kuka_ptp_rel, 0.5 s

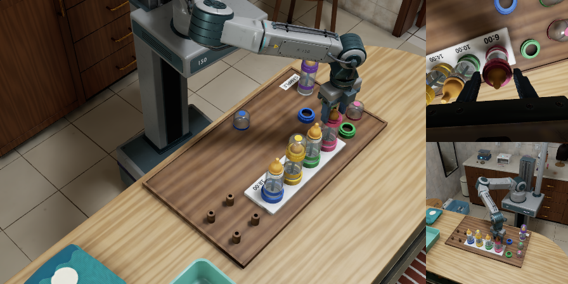R joints -141 -71 -102 96 -72 77 -120, 599 52 156, 0 0 -100, 12 99 0, 55. Torso joints 584. Base. Camera 1181 -906 1260, -49 43 -76, 65 76 1

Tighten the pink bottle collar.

PTP_REL {A1 -0.25, A2 0.83, A3 -1.08, A4 -0.10, A5 0.89, A6 -0.99, A7 -3.83}
GRIP(32.8)
